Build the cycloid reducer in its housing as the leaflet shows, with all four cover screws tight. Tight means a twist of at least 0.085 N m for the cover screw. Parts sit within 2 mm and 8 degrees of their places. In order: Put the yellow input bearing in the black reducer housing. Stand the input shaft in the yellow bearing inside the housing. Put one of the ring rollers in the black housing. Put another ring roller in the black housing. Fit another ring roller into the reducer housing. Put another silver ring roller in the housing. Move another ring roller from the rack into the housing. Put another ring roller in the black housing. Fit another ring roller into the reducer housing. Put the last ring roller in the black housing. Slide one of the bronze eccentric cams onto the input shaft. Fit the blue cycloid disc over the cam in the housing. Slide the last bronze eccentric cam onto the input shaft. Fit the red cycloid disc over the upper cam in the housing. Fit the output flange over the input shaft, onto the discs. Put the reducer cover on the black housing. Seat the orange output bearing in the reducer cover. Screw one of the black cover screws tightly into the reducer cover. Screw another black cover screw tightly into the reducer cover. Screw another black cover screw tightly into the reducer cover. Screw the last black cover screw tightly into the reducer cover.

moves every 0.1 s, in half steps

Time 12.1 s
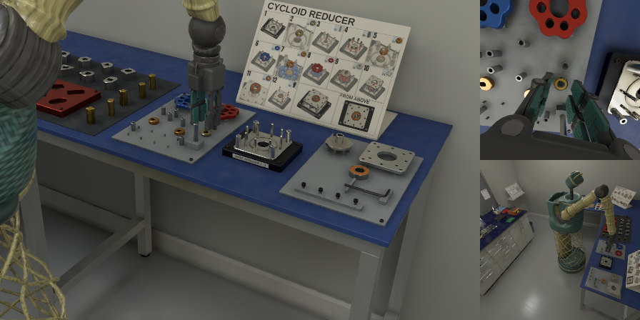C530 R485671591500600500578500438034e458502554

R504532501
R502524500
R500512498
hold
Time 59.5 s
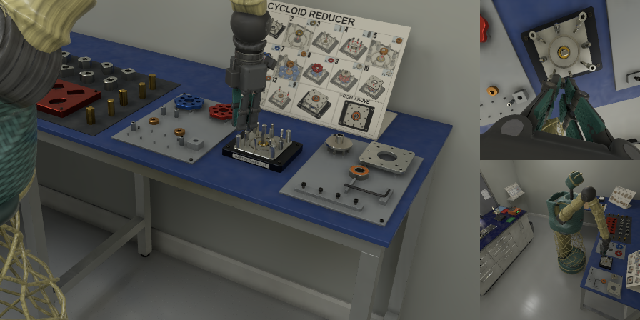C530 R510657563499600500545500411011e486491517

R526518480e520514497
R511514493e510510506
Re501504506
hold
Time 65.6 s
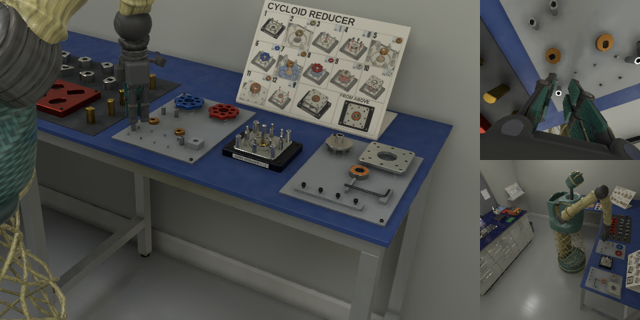C530 R441670594500600499537499407024e460501552

hold
hold
R502506501
R505512503
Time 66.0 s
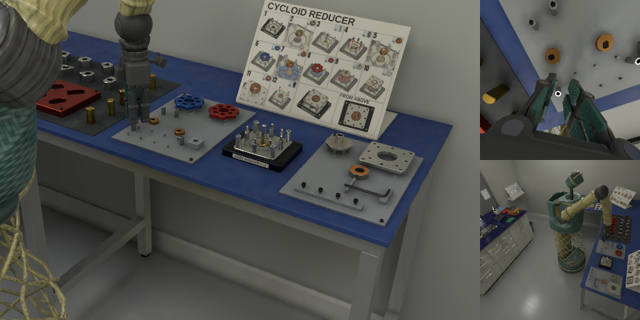C530 R442670594500600500537500407024e460501552

R504518501
R502520500
R500516498
R500508500
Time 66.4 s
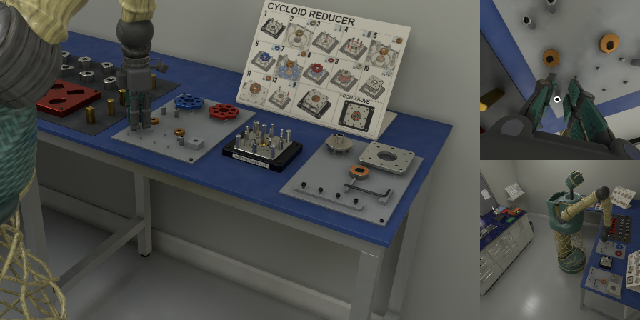C530 R442674594500600499537499407024e459504555

R500502500
hold
R500500500500500500476
hold
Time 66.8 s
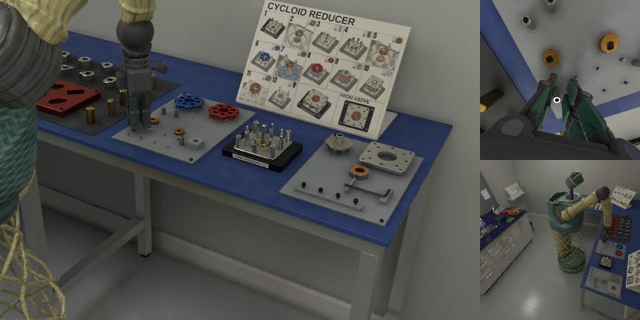C530 R442674595500600500537499407012e459504556

hold
hold
hold
hold
R500478500
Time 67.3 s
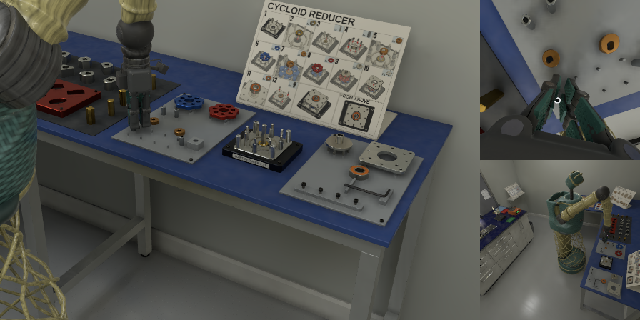C530 R442674594500600499537499407011e459504556

R500458500e522474464
R500446498
R500448498
R498466500
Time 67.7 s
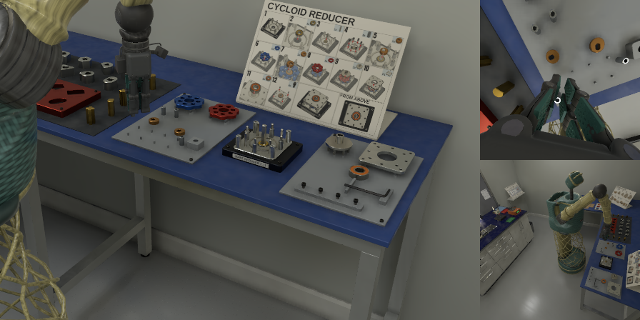C530 R442663594500600500537500407011e463498547

hold
R500500500
hold
R504498499
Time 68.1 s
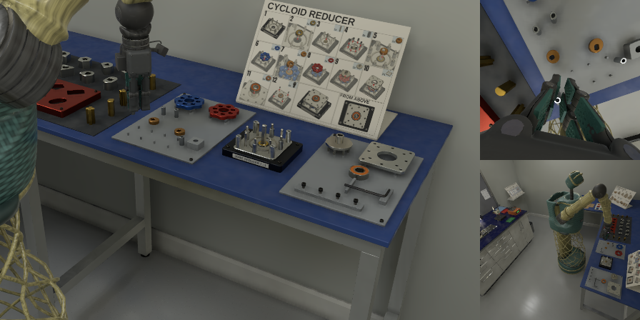C530 R442662594500600499537499407011e464497546

R521496493
R542494486500502500500
R569492478e556498458
R586490474500504500500e570500447
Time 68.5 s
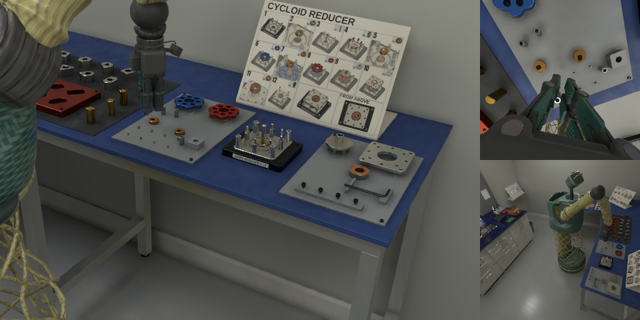C530 R451661592500600500536500407011e471497540

R592488470e570500441
R593484468500502500500
R593484466500502498500
R593484466500504498500e556500434
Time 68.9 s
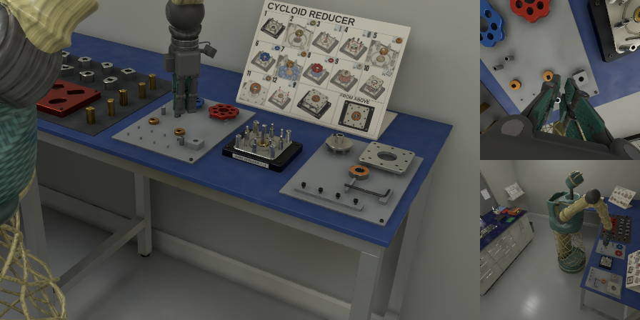C530 R474658584500600500534500406011e486496526

R589486469e558506431
R592488470500504500500e553508434
R592488470e549510435
R590488471500502498500e547512436
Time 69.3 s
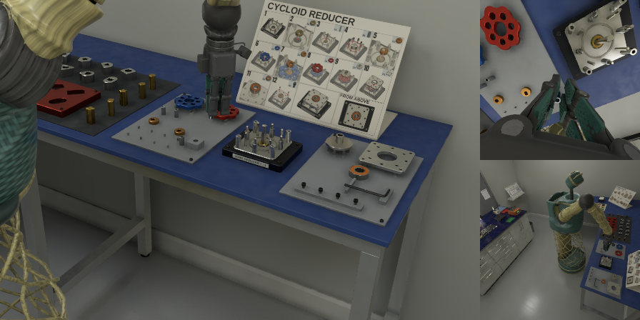C530 R495655577499600500532500405011e499498511

R588488473500504498500e541512439
R582490475e536512444
R567500478500502498500e528516463
R548516485500502498500
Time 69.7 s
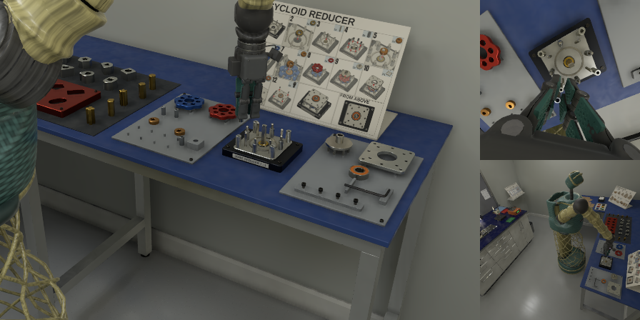C530 R511655572500600500530500405011e508502498

R527528494
R510534498
R500522500
hold
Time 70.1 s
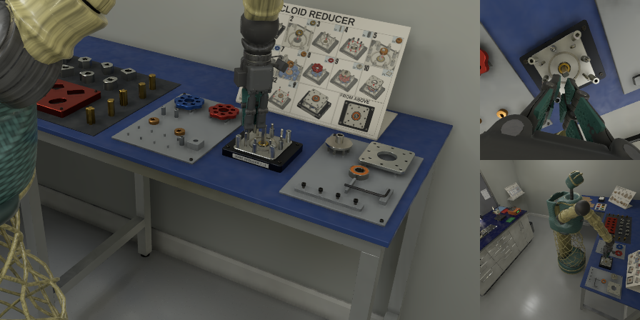C530 R514660572500600500529500404011e510505501

R498498500500502500500
hold
hold
R498502500
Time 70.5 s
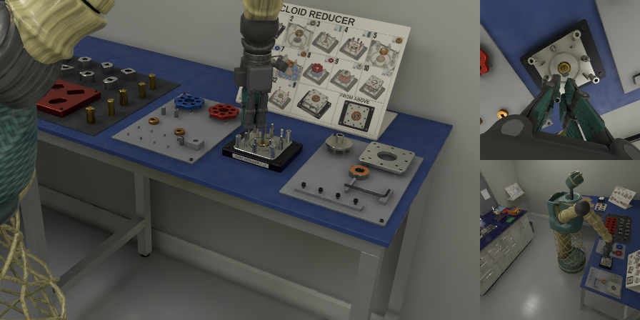C530 R514660572500600500528500404011e510505501

R498502499
R498506499
R498510500
hold
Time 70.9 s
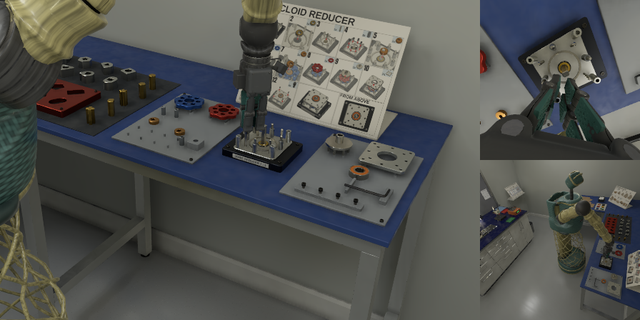C530 R513662571500600500528500404011e510506502

R500502502
hold
hold
R500514500
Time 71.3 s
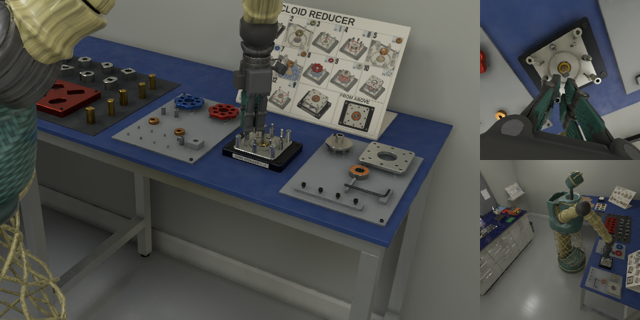C530 R513662571500600500529500404011e510506502

R500528500
R500534500e508520519
R500530500
R500520500
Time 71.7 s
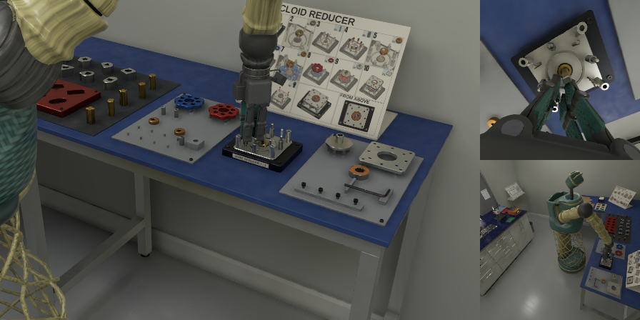C530 R513669571500600500529500404011e512510506

R500510500500500500515
R500504500500500500507
hold
hold
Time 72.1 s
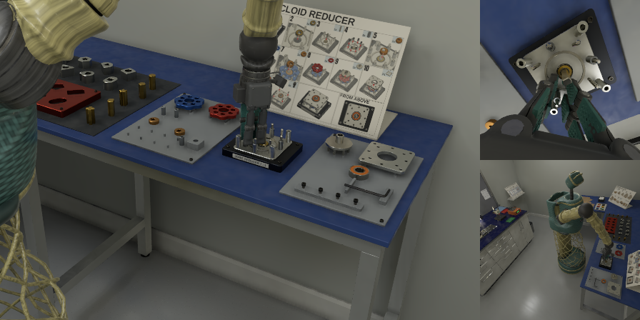C530 R514670571500600500528500404018e512510507

hold
hold
hold
R500474500
R499450502
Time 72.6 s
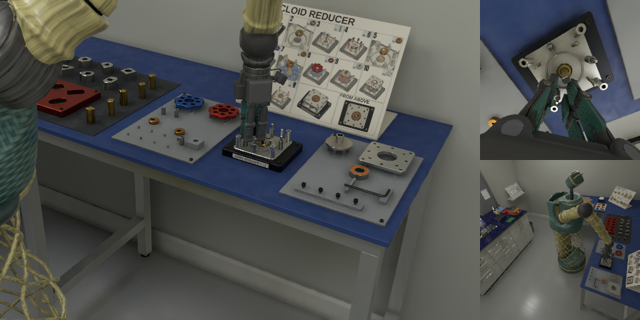C530 R514666571500600500528500404018e511509506

R495440503e491470463
R487446507500500500506e489474470
R472464521e483480498
R454484533e476486528
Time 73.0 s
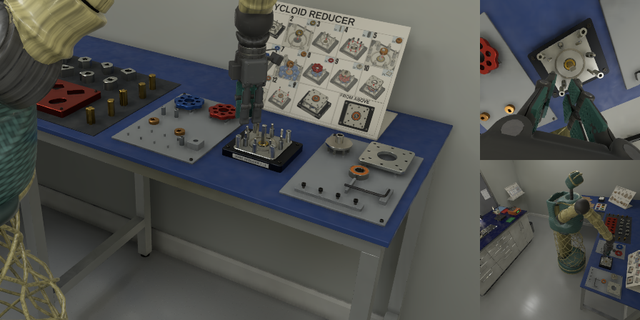C530 R509656574500600500528500404024e508503501

R437500546e470492556
R422510555e464498574
R419516560e459502581
R421516559e458506577
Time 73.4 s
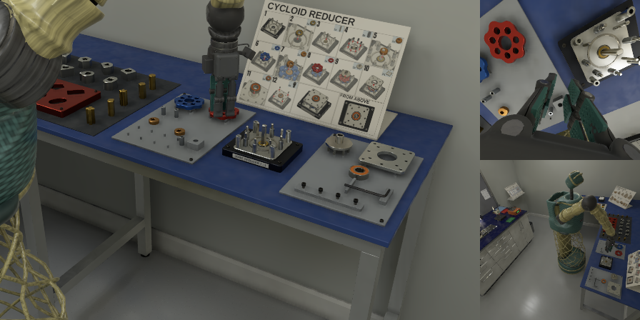C530 R493659586500600500528500404024e500502516

R420514562e458508574
R420514562e455510572
R418516564e453514572
R420516564e453516571
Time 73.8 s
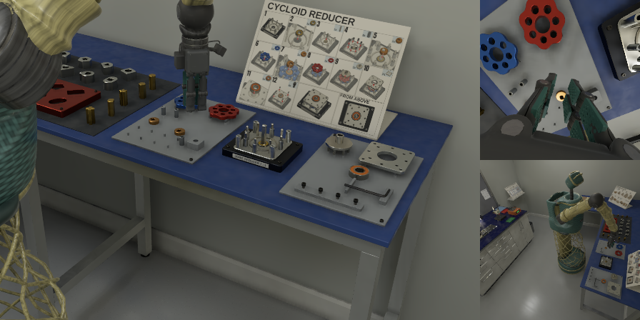C530 R475662600500600499528499404024e490504533

R420516564e452516567
R420514562e451518563
R423512557e453518556
R434514550
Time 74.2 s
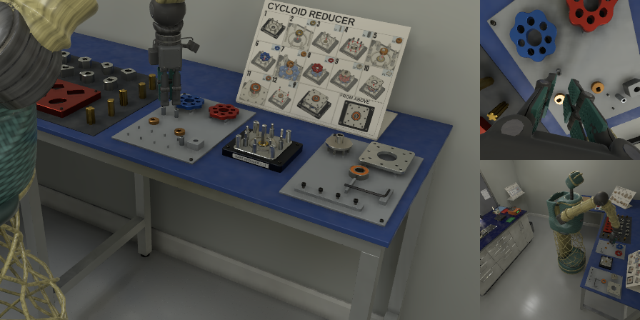C530 R458665613500600499528499404024e478508547

R449520536
R468524522
R486516509
hold
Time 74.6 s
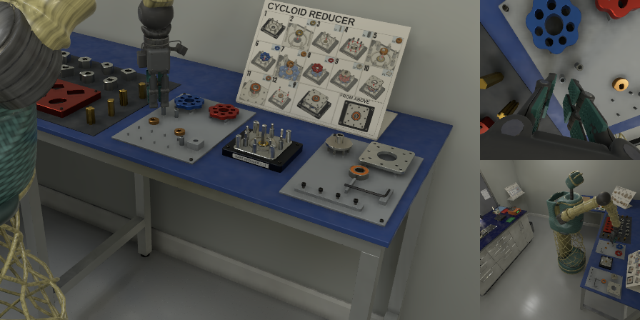C530 R452669617500600500528500404024e472511554

hold
hold
R500510500500498500500
R498522500
